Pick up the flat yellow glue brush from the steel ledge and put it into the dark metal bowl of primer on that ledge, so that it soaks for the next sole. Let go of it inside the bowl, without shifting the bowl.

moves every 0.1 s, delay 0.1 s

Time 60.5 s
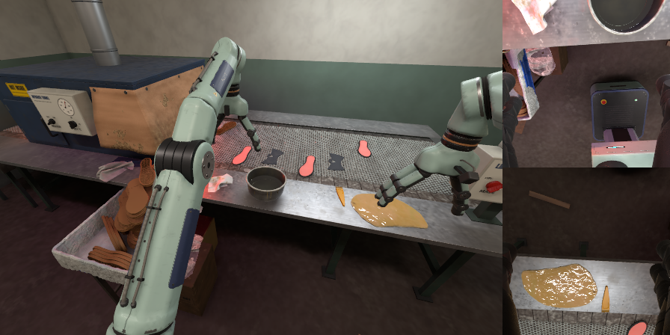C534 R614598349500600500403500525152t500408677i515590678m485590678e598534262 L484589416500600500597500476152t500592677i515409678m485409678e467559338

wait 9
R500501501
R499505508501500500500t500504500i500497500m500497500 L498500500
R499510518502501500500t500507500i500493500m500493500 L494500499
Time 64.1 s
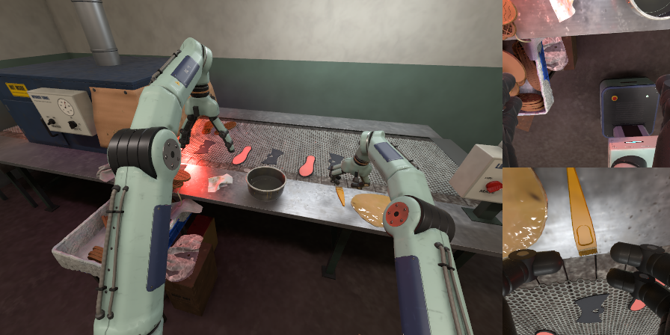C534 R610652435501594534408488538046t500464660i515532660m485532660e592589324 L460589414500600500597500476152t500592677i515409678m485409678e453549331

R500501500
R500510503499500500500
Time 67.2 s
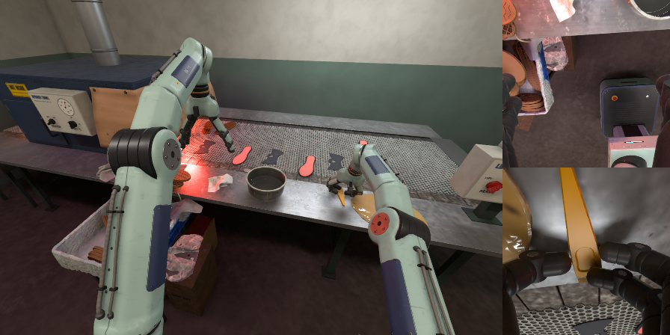C534 R610668438501595532408489537020t500473659i515522660m485510660e590604329 L460589414500600500597500476152t500592677i515409678m485409678e453549331

Rt500508497i500495498m500497498
Rt500505500i500497500m500498500
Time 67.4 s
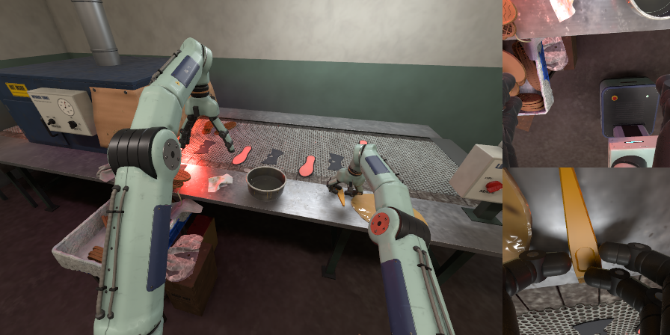C534 R610668438501595532408489537018t500475658i515521660m485509660e590604329 L460589414500600500597500476152t500592677i515409678m485409678e453549331

Rt500504499i500498499m500499500
Rt500506498i500494498m500497499
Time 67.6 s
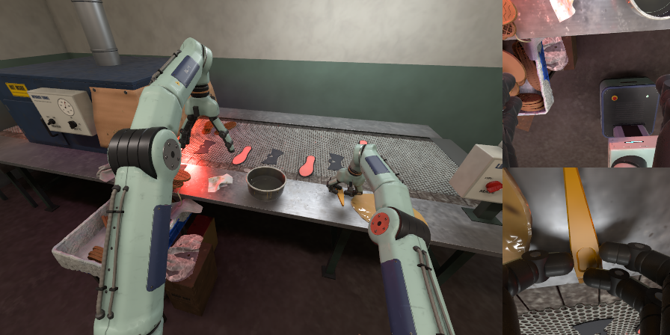C534 R610668438501595532408489537016t500476659i515522661m485507659e590603329 L460589414500600500597500476152t500592677i515409678m485409678e453549331

Rt500509495i500491496m500495497
Rt500509495
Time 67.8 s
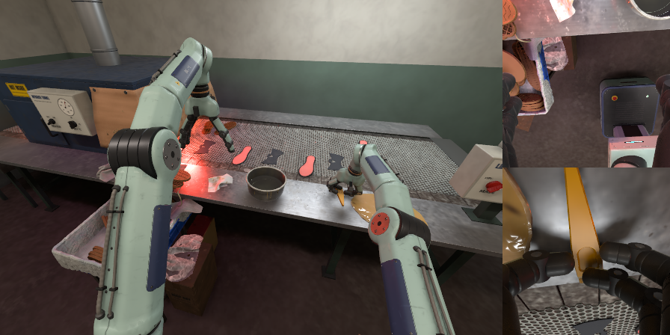C534 R610668438501595532408489537014t500477659i515522661m485505658e590603329 L460589414500600500597500476152t500592677i515409678m485409678e453549331

R500499500t500511495i500489495m500495498
R500497500i500488495
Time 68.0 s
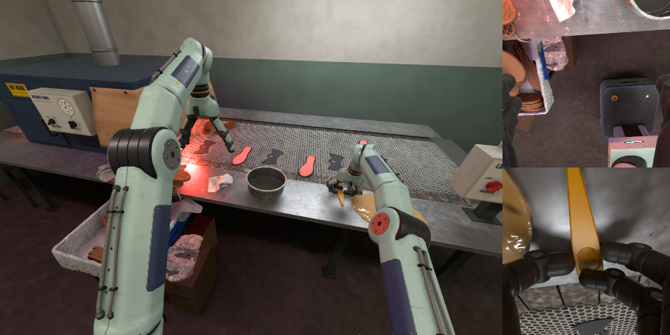C534 R610668438501595532408488537013t500478658i515523661m485502657e590604329 L460589414500600500597500476152t500592677i515409678m485409678e453549331

R500494500
R500491500i500486494
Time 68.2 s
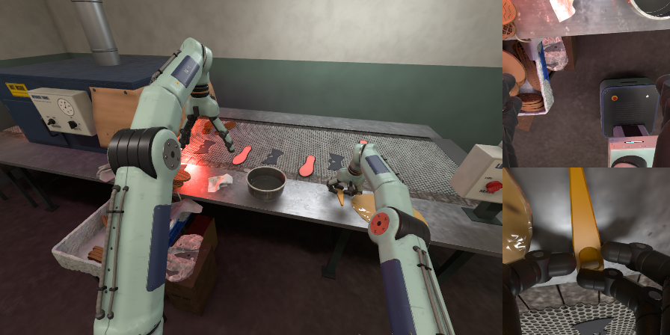C534 R610667438501595532408488537011t500479659i515524662m485500656e590603329 L460589414500600500597500476152t500592677i515409678m485409678e453549331

R498487499
R495482498
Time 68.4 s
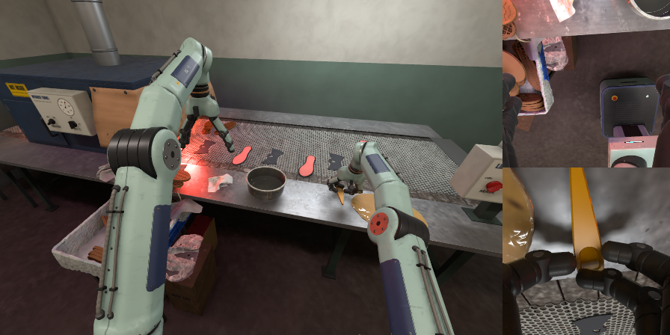C534 R610664438501595532408488537011t500479659i515524662m485500656e589603329 L460589414500600500597500476152t500592677i515409678m485409678e453549331

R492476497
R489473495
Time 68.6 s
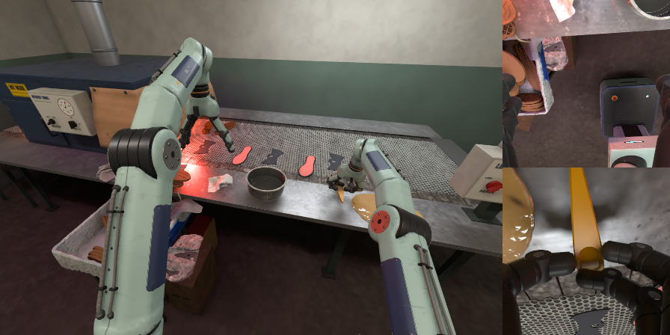C534 R608659438501595532408488537011t500479659i515524662m485500656e589599329 L460589414500600500597500476152t500592677i515409678m485409678e453549331

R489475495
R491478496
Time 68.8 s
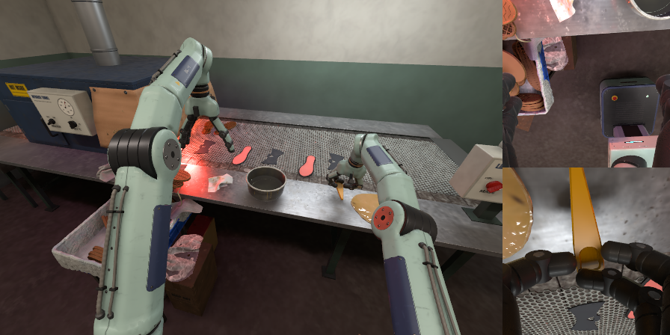C534 R606654437501595532408489537011t500479659i515524662m485500656e588594327 L460589414500600500597500476152t500592677i515409678m485409678e453549331

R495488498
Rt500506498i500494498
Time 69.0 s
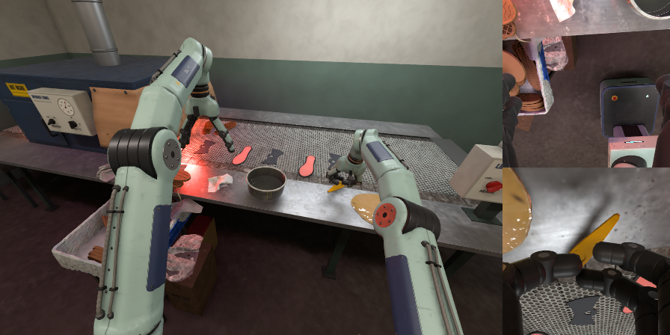C534 R605651436501595532408489537000t500486655i515511656m485500656e588592327 L460589414500600500597500476152t500592677i515409678m485409678e453549331

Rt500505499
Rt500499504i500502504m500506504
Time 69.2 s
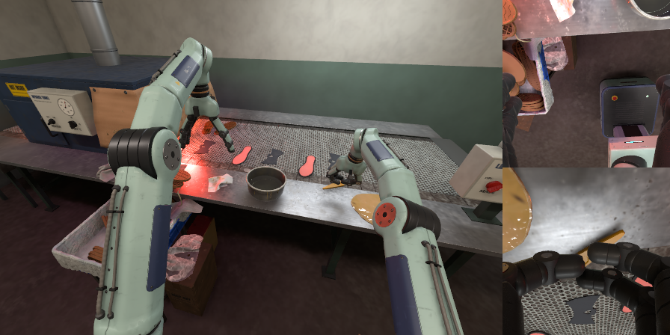C534 R605651436501595532408489537000t500488655i515510656m485501656e587592327 L460589414500600500597500476152t500592677i515409678m485409678e453549331

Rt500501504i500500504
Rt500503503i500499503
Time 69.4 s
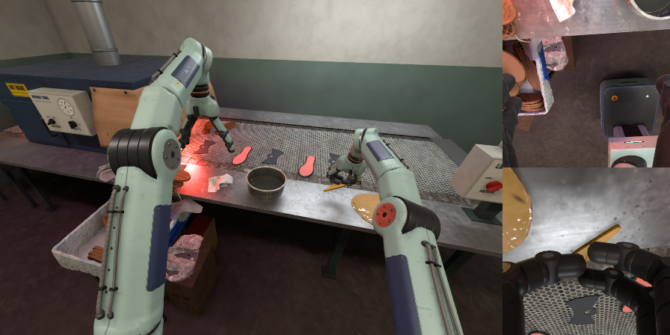C534 R605651436501595532408489537000t500488658i515511659m485505659e587592327 L460589414500600500597500476152t500592677i515409678m485409678e453549331

Rt500498501i500501501m500508501
R501500499t500494500i500505500m500510500
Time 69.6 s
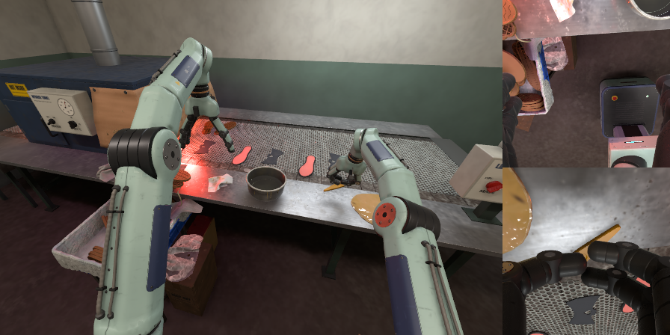C534 R605651436501595532408489537000t500489659i515510660m485507660e587592327 L460589414500600500597500476152t500592677i515409678m485409678e453549331

R504501498t500490500i500509500m500512500
R506501497t500489500i500511500m500512500
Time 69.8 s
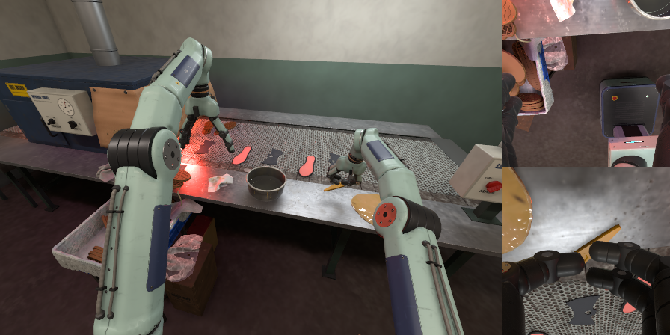C534 R605651436501595532408489537009t500483659i515515660m485515660e588591326 L460589414500600500597500476152t500592677i515409678m485409678e453549331

R507502497t500489500i500512500m500512500
R507502497t500488501i500512500m500512500
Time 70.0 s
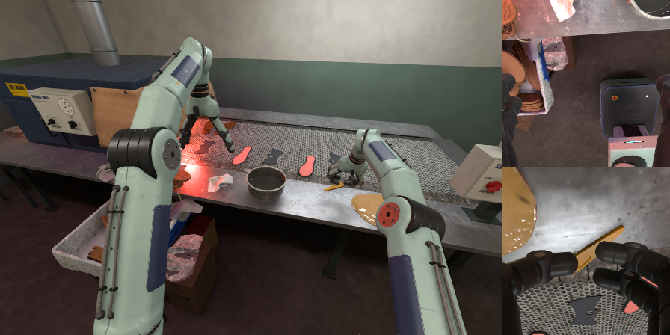C534 R607651435501595532408488537023t500476659i515522660m485522660e589591326 L460589414500600500597500476152t500592677i515409678m485409678e453549331

R507503497t500489500i500511500m500512500
R505502497t500492501i500508500
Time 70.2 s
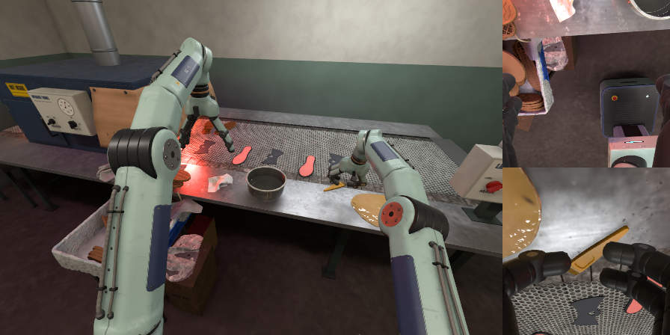C534 R608652435501595532408489537038t500469659i515529660m485529660e590590325 L460589414500600500597500476152t500592677i515409678m485409678e453549331

R504501498
Rt500498500
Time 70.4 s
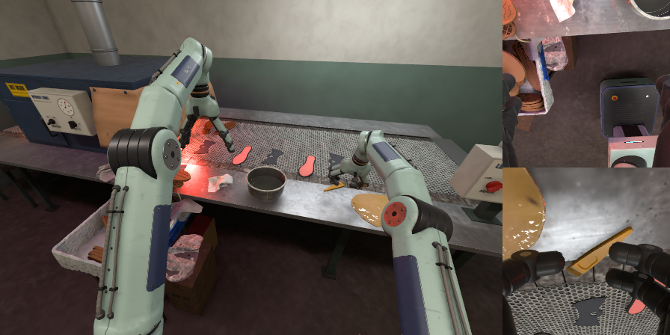C534 R609652434501595532408489537045t500465660i515533660m485533660e591589325 L460589414500600500597500476152t500592677i515409678m485409678e453549331

Rt500500499
hold
